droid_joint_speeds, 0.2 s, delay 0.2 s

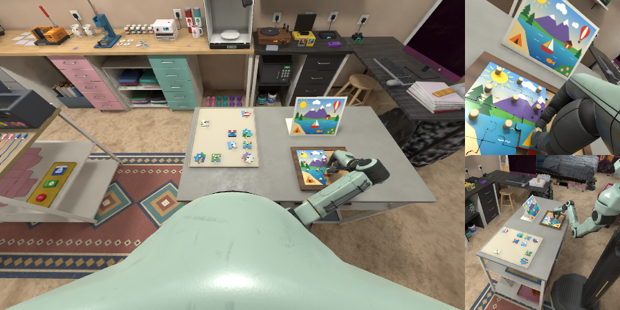R joints 61 27 89 27 -87 -40, 471 -504 48, 4 0 -100, 96 -28 3, 0, tips 20 42 148, 22 67 150, 8 54 76, -14 51 67. Torso joints 586. Base. Head 0 57. Camera 99 -18 754, 54 1 -84, 0 -100 -1

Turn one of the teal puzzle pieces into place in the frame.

[0.00, -0.01, 0.00, 0.00, 0.01, -0.01, 1.00, 0.000, 0.000, 0.000, 0.000, 0.000, 0.000, 0.000, 0.000, 0.000, 0.000, 0.000, 0.000, 0.000, 0.000, 0.000, 0.00, 0.00, 0.00]
